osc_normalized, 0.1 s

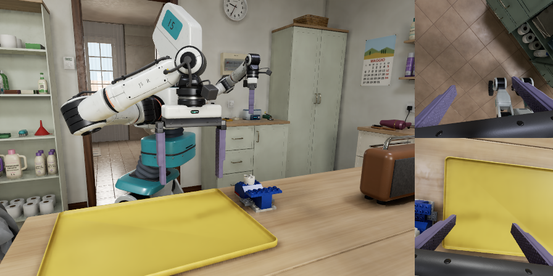R 357 -516 120, 0 0 -100, -78 -63 0, 127. L 368 300 218, 0 -1 -100, 15 -99 1, 128. Base. Camera 570 -1047 315, -31 93 -18, 95 31 1

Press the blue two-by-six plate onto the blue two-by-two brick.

[0.000, 0.000, 0.000, 0.000, 0.000, 0.000, -0.99, 0.000, 0.000, 0.000, 0.000, 0.000, 0.000, -1.00, 0.000, 0.000, 0.000]
